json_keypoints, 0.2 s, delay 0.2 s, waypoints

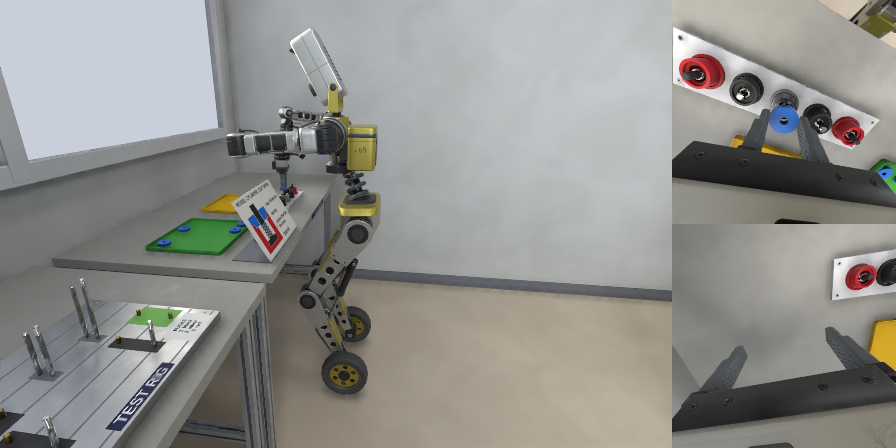R 336 -348 172, 0 0 -100, -9 100 0, 110. L 278 -43 82, 0 0 -100, -17 98 0, 39. Base. Camera -151 1414 449, 12 -93 -34, -99 -13 0
{"right": {"points": [336.3, -347.8, 291.9, 341.5, -412.5, 171.8, 330.2, -283.0, 172.0]}, "left": {"points": [277.7, -43.2, 202.0, 272.7, -14.0, 82.1, 282.9, -71.8, 82.0]}, "base": [0.0, 0.0, 0.000]}

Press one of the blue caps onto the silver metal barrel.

{"right": {"points": [335.8, -349.0, 291.5, 342.3, -413.1, 171.2, 329.6, -283.7, 171.8]}, "left": {"points": [277.8, -42.8, 196.0, 276.0, -33.1, 76.0, 279.6, -52.7, 76.1]}, "base": [-0.9, 0.0, 0.000]}
